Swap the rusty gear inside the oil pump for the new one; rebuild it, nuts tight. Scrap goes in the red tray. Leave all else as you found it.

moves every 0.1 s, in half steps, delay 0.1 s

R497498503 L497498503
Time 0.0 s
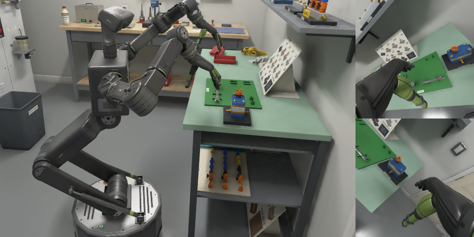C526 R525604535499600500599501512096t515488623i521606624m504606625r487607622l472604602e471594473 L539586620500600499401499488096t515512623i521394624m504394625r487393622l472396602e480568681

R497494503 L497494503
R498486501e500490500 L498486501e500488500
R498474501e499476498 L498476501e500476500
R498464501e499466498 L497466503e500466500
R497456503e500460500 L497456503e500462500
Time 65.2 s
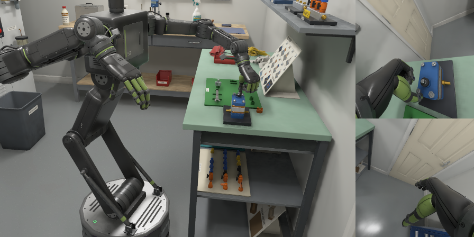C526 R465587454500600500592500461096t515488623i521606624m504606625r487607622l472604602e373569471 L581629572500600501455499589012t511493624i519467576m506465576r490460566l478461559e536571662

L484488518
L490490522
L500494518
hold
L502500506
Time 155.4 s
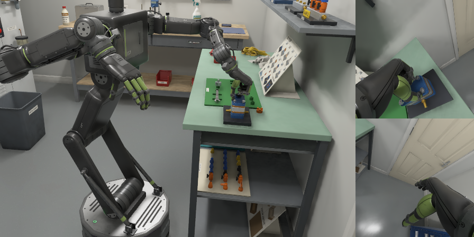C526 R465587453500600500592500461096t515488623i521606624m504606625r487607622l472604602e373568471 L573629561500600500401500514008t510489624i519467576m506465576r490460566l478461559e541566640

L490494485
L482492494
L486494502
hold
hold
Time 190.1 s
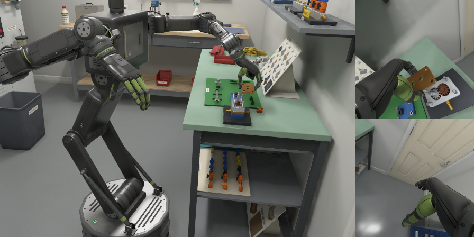C526 R465587453500600500592500461096t515488623i521606624m504606625r487607622l472604602e373569471 L583620577500600500401500514052t515488624i524421625m507421625r490458556l478459551e539562655

B499500504
B497501518
B494502536
B492503551
B490503559
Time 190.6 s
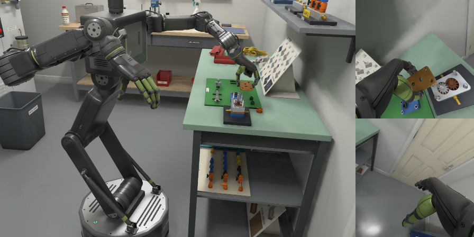C526 R476587458500600500595500470096t515488623i521606624m504606625r487607622l472604602e383569467 L582620593500600500400500504052t515488624i524421625m507421625r490458556l478459551e530562667

B490504561
B491503555
B493502542
B496501524
hold
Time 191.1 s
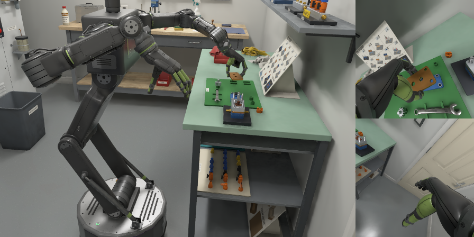C526 R495586472500600499599500487096t515488623i521606624m504606625r487607622l472604602e402569463 L576620623500600499401500487052t515488624i524421625m507421625r490458556l478459551e512562686

hold
hold
hold
hold
hold
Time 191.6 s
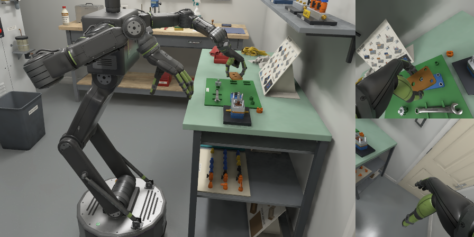C526 R495587471500600500599500487096t515488623i521606624m504606625r487607622l472604602e402569463 L576620622500600500401500487052t515488624i524421625m507421625r490458556l478459551e512562686

hold
hold
L501502523500502500500
L506508547500504500500
L509514573500508500500
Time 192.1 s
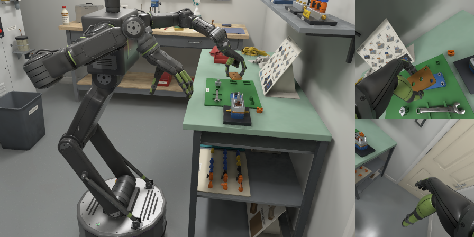C526 R495587471500600500599500487096t515488623i521606624m504606625r487607622l472604602e402569463 L577621626500600500401500488052t516488624i524421625m507421625r490458556l478459551e510562689

L512516589500510500500
L514520598500510500500
L514520598500510500500e462504545
L514520598500510500500e464498541
L515518597500510500500
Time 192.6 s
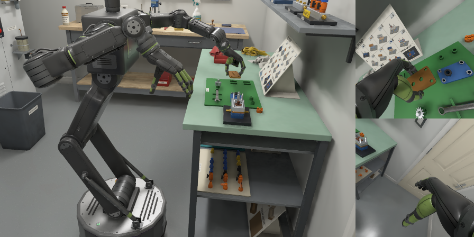C526 R495587472500600500599500487096t515488623i521606624m504606625r487607622l472604602e402568463 L581627652500600500400500498052t516488624i524421625m507421625r490458556l478459551e500564702

L513520596500510500500
L513518596500510500500
L514520598500510500500
L514522595500510500500
L511530579502508499500
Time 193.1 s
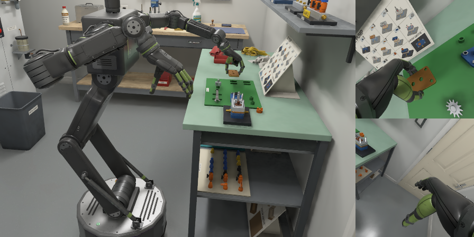C526 R495587472500600500599500487096t515488623i521606624m504606625r487607622l472604602e402569463 L585634675499600500400499506052t516488624i524421625m507421625r490458556l478459551e494567708

L507536559502506499500
L503532531500504500500
L499524508e508506494
L499512498
L499500498
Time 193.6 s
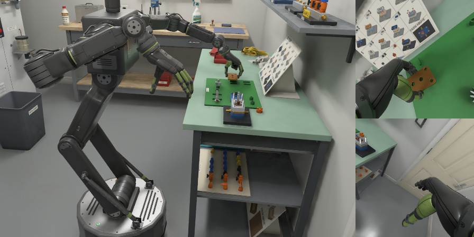C526 R495587472500600500599500487096t515488623i521606624m504606625r487607622l472604602e402569463 L587643686499600500401499510052t516488624i524421625m507421625r490458556l478459551e493570708

hold
L497496500
hold
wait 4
L497494497
hold
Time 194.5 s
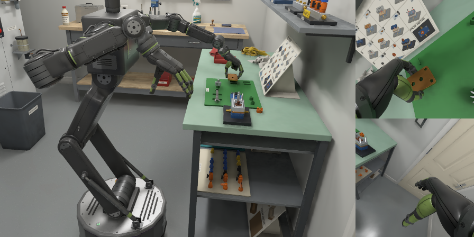C526 R495587472500600500599500487096t515488623i521606624m504606625r487607622l472604602e402569463 L587643686499600501401499510052t516488624i524421625m507421625r490458556l478459551e493570707

hold
hold
L503506497
L508518494502500499500
L508520494
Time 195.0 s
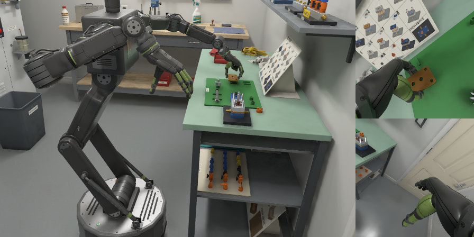C526 R495587472500600500599500487096t515488623i521606624m504606625r487607622l472604602e402569463 L588645685499600501401499510052t516488624i524421625m507421625r490458556l478459551e495572706

L505516496
L500508500
L497502500
L497498500
hold
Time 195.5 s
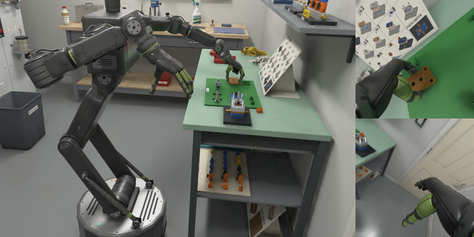C526 R495587472500600500599500487096t515488623i521606624m504606625r487607622l472604602e402569463 L589649685500600501401499510052t516488624i524421625m507421625r490458556l478459551e496573705

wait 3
L497498500
Lt503474495i500513498m498513497r500499499l500500499
hold
hold
L497500500t500487499i499506499m500506499
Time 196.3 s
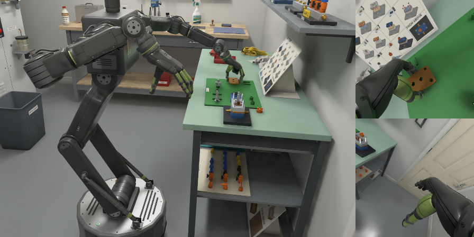C526 R495587472500600500599500487096t515488623i521606624m504606625r487607622l472604602e402569463 L589649685500600501401500510052t516488624i524421625m505421625r490457556l478458551e496573705

Lt499500500i499500500m501500500r500501500l500500501
L497498500t499502500i500498500m501498500
Lt500504500i500496500m500496500
Lt500509500i500490500m500490500r500501502l500500501
Lt499509500i500489500m500489500r500501503l500500503
Lt499505500i500493500m500493500r500501507l501502505
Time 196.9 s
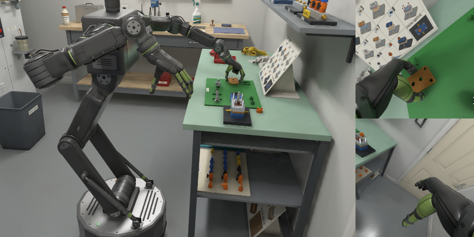C526 R495587472500600500599500487096t515488623i521606624m504606625r487607622l472604602e402569463 L589649684499600501401499510072t516497625i524410625m506411625r490459558l478459552e496573705

Li500498500r500501506l501501503
Lt500499500l501502504
Lr500500502
Lr500500502l501501503
Lr500500502
Lr500500502
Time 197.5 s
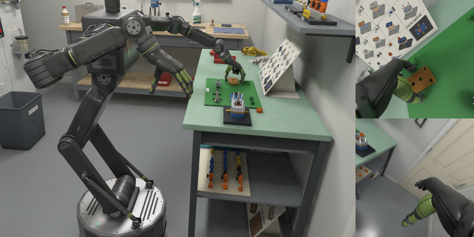C526 R495587472500600500599500487096t515488623i521606624m504606625r487607622l472604602e402569463 L589649684499600501401499510075t515498624i524408625m506409625r490460565l479461559e496573705

L498486501l500500501
L498462501
L498450501
L497452500
L497468500
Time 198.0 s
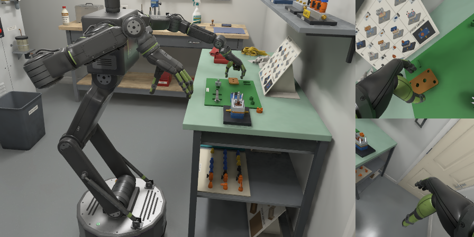C526 R495587472500600500599500487096t515488623i521606624m504606625r487607622l472604602e402569463 L589641685500600501400499510075t515498624i524408625m506409625r490460566l479461560e494570707

hold
hold
L498498501
hold
hold
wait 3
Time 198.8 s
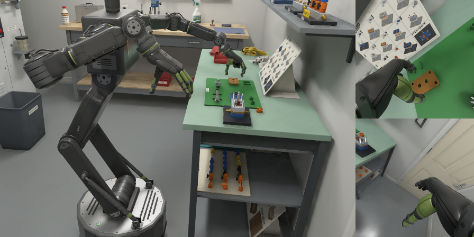C526 R495587472500600500599500487096t515488623i521606624m504606625r487607622l472604602e402569463 L589639684499600501401499510075t515498624i524408625m506409625r490460566l479461560e494570707

L498498501m500501500
Lt500503500i498496500m499514497
Lt500508500i495491500m499532483
Lt500512499i493488499m500543461
Lt500511498i494491498m501531456
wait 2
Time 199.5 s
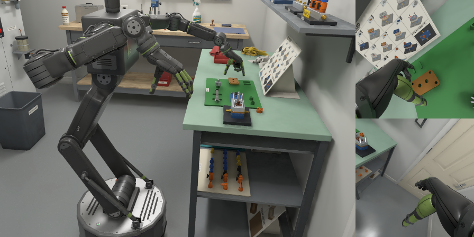C526 R495587472500600500599500487096t515488623i521606624m504606625r487607622l472604602e402569463 L589639685499600501401499510071t515511623i516395624m506455582r490460566l479461560e494570707

Lt500501500m500501495
hold
hold
L495490478500502500500t500488502i499512502
L492482452499506498500i499518502e507486496
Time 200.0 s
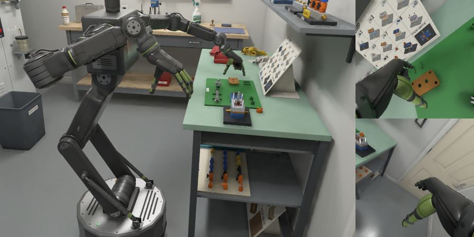C526 R495587472500600500599500487096t515488623i521606624m504606625r487607622l472604602e402569463 L589639685499600501401499510072t515513623i516394624m506457574r490460566l479461560e494570707

L488474427499510498500t500487501i500516501
L486470408499512498500t500490500i500511500
L485468398499514498500t500491500i500511500
L485466398499516498500t500490500i500512500
L484468399500514500500t500490500i500512500
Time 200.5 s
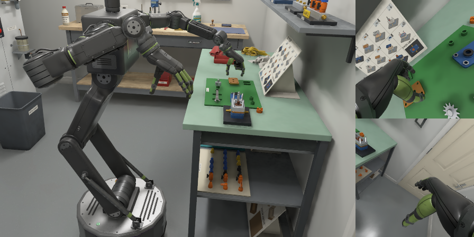C526 R495587472500600500599500487096t515488623i521606624m504606625r487607622l472604602e402568463 L586633664501600500402501519043t515494625i515417626m506457574r490460566l479461560e496567705

L484468399500514500500t500491500i500505500e528486471
L485468398499514498500t500491500i500506500e531482469
L485468398499514498500t500491500
L484472399499514498500t500498499i500506499
L484472396499516498500t501490498i501513497m500500498r500500498l500499498
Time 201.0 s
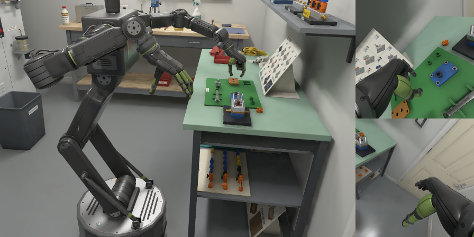C526 R495587471500600500599500487096t515488623i521606624m504606625r487607622l472604602e402569463 L582625636502600500405501532022t515480625i515429626m506457574r490460566l479461560e504564697

L482480398499516498500t500496499i500504499m500500501r499500500l500499500
L484484396499514498500t501488498i501509498m500500499r500500498l500500499e536492444
L484486396499514498500t499502501i499493502m500500502r500500501l500500501e535492439
L484488396499514498500e533494436
L484490396497514500500e530498433
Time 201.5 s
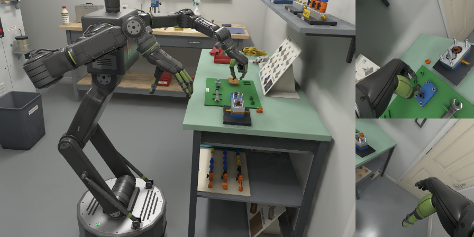C526 R495587471500600500599500487096t515488623i521606624m504606625r487607622l472604602e402568463 L578619607503600499411503545008t516470623i516438624m506457573r490460565l478461559e513562683

L484488396499514498500e529500426
L484488396499514498500e524496425
L484490399499514498500
L485492403499514498500
L488498417497512497500
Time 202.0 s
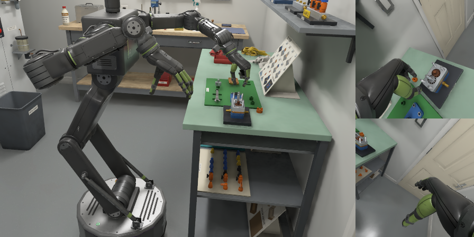C526 R495587471500600500599500487096t515488623i521606624m504606625r487607622l472604602e402569463 L573617576503600498418504558017t515476625i515431626m506457575r490460566l478461560e521561659

L492514452499508498500
L496522485
L498518501
hold
hold
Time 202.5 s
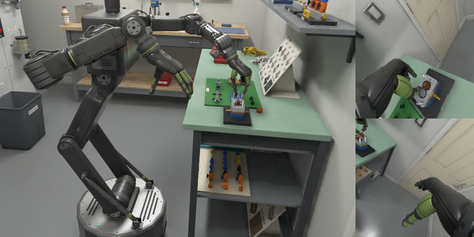C526 R495587471500600500599500487096t515488623i521606624m504606625r487607622l472604602e402569463 L572621566504600497421504562017t515476625i515431626m506457575r490460566l478461560e522564654

L497498503
hold
hold
hold
hold
hold
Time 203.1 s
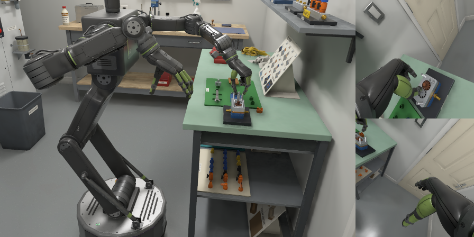C526 R495587471500600500599500487096t515488623i521606624m504606625r487607622l472604602e402569463 L572621566504600497421505562017t515476625i515431626m506457575r490460566l478461560e522564654

hold
hold
L498498504
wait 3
L497518500t500495499i500505499m500500499
L499536498t501489498i501511498m500500498r500500498l501500498
L497538500t500495499i500505499m500500499r500500499l501500500e499516493
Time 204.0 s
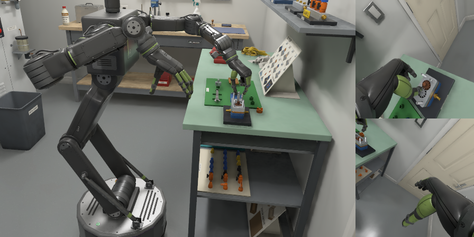C526 R495587471500600500599500487096t515488623i521606624m504606625r487607622l472604602e402569463 L572622566504600497421505562016t515475624i515432626m506457575r490460566l478461560e522565654

L498528501t500501501i500498501m500500501r500500501
L498524501499500498500i499495501r500500501
L497524503t500503501
L498520504
L500516503
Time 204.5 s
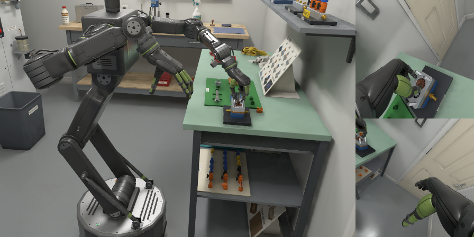C526 R495587471500600500599500487096t515488623i521606624m504606625r487607622l472604602e402569463 L572632566504600497421505562012t515472625i515434625m506457575r490460566l479461559e521570653

L498510501
hold
hold
Lt500494500i500505500
hold
Lt500494500i500506500
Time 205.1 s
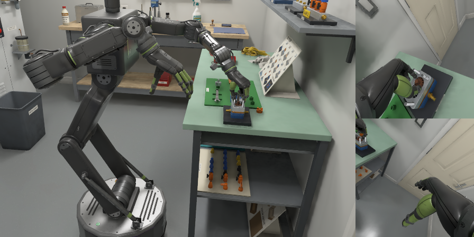C526 R495587471500600500599500487096t515488623i521606624m504606625r487607622l472604602e402569463 L572634566504600497421505562011t515472625i515435626m506457575r490460566l479461559e521571653

Lt500494500i501506500
Lt500499500i501506500
Li501506500
Lt500495499i500504499
Lt501489497i501508497m500500498r500500498l500500499
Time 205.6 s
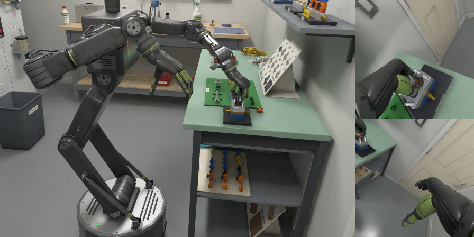C526 R495587471500600500599500487096t515488623i521606624m504606625r487607622l472604602e402569463 L572634566504600497421505562002t515467625i516443626m506457575r490460566l479461559e521571653

Lt502484495i502511495m500500497r500500497l500500497
Li502512495m500500497r500500497
Li502513495m500500497r500500497l501500497
Lm500500497r500500497
Lm500500497r500500497l501499498
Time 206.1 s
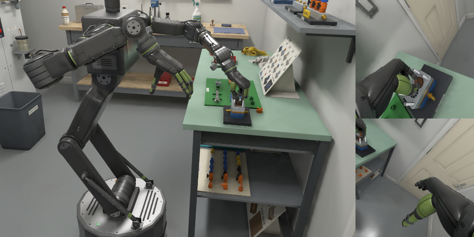C526 R495587471500600500599500487096t515488623i521606624m504606625r487607622l472604602e402569463 L572634566504600497421505562000t515465624i516443626m506457570r490460562l479461556e521571653

Lm500500497r500500497l500500498
hold
L497492503m500500497r500499497l500500498
L497482503
L500472503m500500497l500499498
L500466503
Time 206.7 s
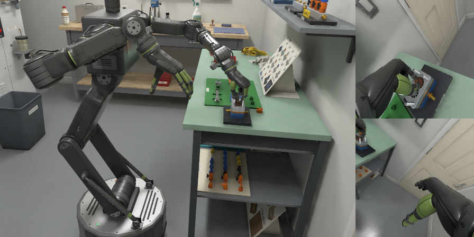C526 R495587471500600500599500487096t515488623i521606624m504606625r487607622l472604602e402569463 L572633566504600497421505562000t515465624i516443626m506456566r490459558l479460553e521570653

L497456503m500499498r499499499l500499499
L497442503e501466502
L498432501e501460502
L498428501m500499499r500498499e500462500
L497440503e500470497
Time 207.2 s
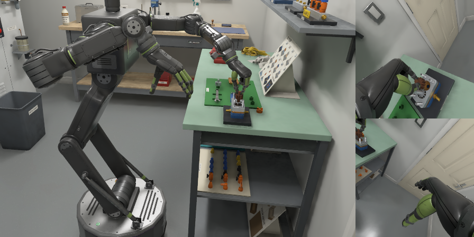C526 R495587471500600500599500487096t515488623i521606624m504606625r487607622l472604602e402568463 L572620566504600497421506562001t515465624i516443626m506455564r490458556l478459551e522563654

L497454503
L497474503
L500486503
L500494503
hold
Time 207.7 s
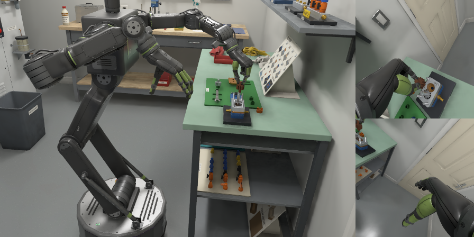C526 R495587471500600500599500487096t515488623i521606624m504606625r487607622l472604602e402569463 L572610566504600497421505562001t515465624i516443626m506454563r490457556l478459551e522558655

hold
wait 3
B500502500
B498509500
B496519500
B494530499
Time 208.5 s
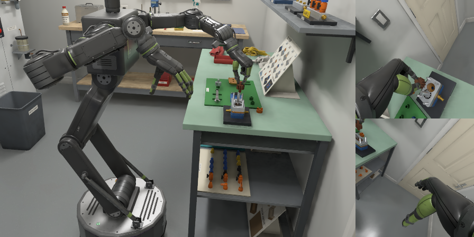C526 R495587473500600500599500487096t515488623i521606624m504606625r487607622l472604602e402569467 L572610567504600497421505562001t515465624i516443626m506454563r490457556l478459551e521558659

B493539499
B491547499
B489554500
B488559499
B488563499
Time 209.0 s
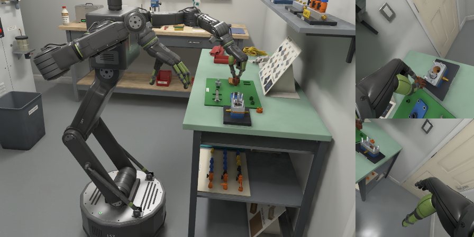C526 R493587495500600499599500487096t515488623i521606624m504606625r487607622l472604602e401569487 L571610590504600497422505562001t515465624i516443626m506454563r490457556l478459551e520558679

B488565499
B487566499
B487566499
B488564499
B489560499
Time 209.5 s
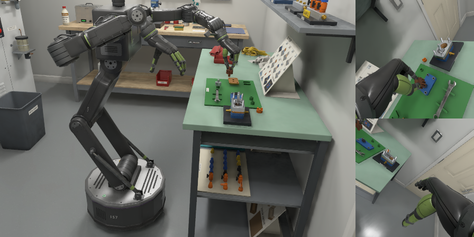C526 R490587534500600500599500486096t515488623i521606624m504606625r487607622l472604602e397569530 L568610629504600497422505562001t515465624i516443626m506454563r490457556l478459551e518558721

B489555499
B490548499
B492540499
B494531499
B496522500
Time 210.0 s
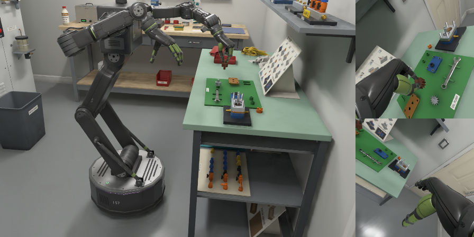C526 R488586562500600499599500486096t515488623i521606624m504606625r487607622l472604602e395569555 L567610656504600497422505562001t515465624i516443626m506454563r490457556l478459551e517558745

B498512500
hold
hold
hold
hold
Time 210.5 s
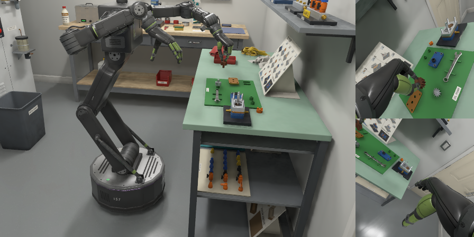C526 R489587565500600500599500486096t515488623i521606624m504606625r487607622l472604602e395569558 L567610659504600497422505563001t515465624i516443626m506454563r490457556l478459551e517558748

hold
hold
hold
hold
hold
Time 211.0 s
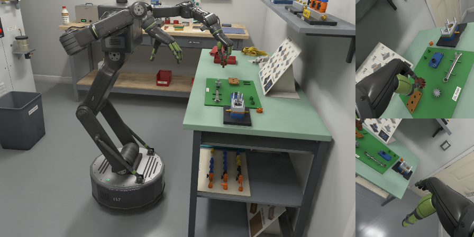C526 R488587566500600499599500486096t515488623i521606624m504606625r487607622l472604602e395569558 L567610659504600497422505562001t515465624i516443626m506454563r490457556l478459551e517558748

hold
L501500526499496498500
L505502553499490496500
L510506580499486496500
L510508593498484494500t500487496l500499500
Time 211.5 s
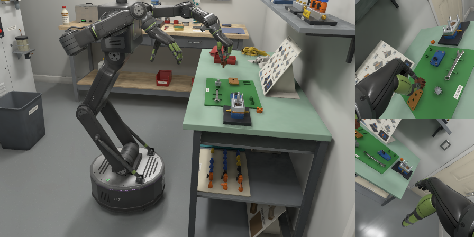C526 R488587565500600500599500486096t515488623i521606624m504606625r487607622l472604602e395569558 L567611664506600497420506560001t515465624i516443626m506454563r490457556l478459551e517558753

L512510602499480493500e481500574
L512510602499480493500
L514508601499480493500
L512510602498480494500
L513510603498480494500e469504563
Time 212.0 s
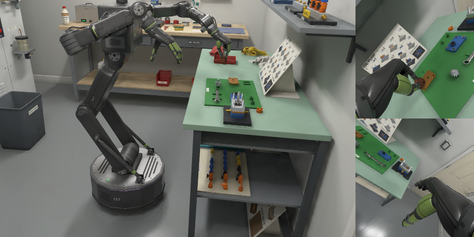C526 R488587565500600500599500486096t515488623i521606624m504606625r487607622l472604602e395569558 L572614693513599497411513543001t514465624i516443626m506454563r490456556l478458551e509561777

L513510603501482494500
L513508603501482494500
L511512603499480493500
L513510603499480493500
L512510602499480493500
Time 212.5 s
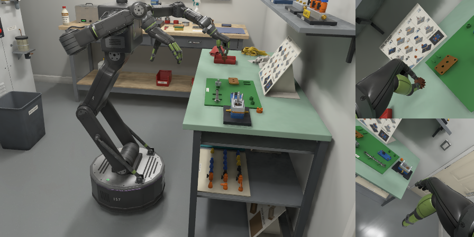C526 R488587565500600500599500486096t515488623i521606624m504606625r487607622l472604602e395569558 L576617718519598499406518528001t514465624i516443626m506454563r490456556l478458551e501563790

L513510603499480493500e461504543
L512510602499480493500e463502536
L515510602499480493500e466508531
L514510601499480493500t502487496e465508529
L513510603499480493500e469504526
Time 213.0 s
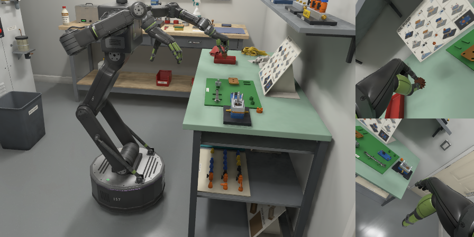C526 R488587565500600500599500486096t515488623i521606624m504606625r487607622l472604602e396569558 L581621746525597502404525510001t514465624i516443626m506454563r490456556l478458551e491565801

L512512602499480493500
L512510602499480493500
L514508601499480493500
L514510601499480493500
L512510599499480493500
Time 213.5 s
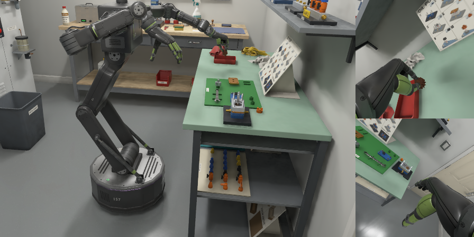C526 R488587566500600500599500486096t515488623i521606624m504606625r487607622l472604602e396569558 L585624774530595506405531491001t515465625i516443626m506454563r490456556l478458551e483567807

L512510602501480492500
L512510599498482491500e495502504
L511510595499482493500
L512504583499484493500
L506504560501488494500
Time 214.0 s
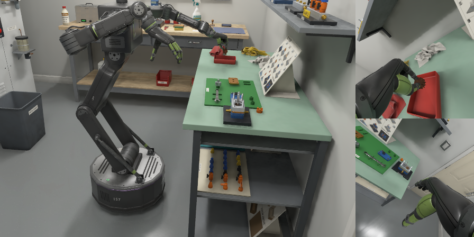C526 R488587566500600500599500486096t515488623i521606624m504606625r487607622l472604602e396569558 L590628803535593511411537473001t515465625i516443626m506454563r490456556l478458551e480569808

L502500537500492497500
R497498500 L501498517
L499496506502498499500
hold
hold
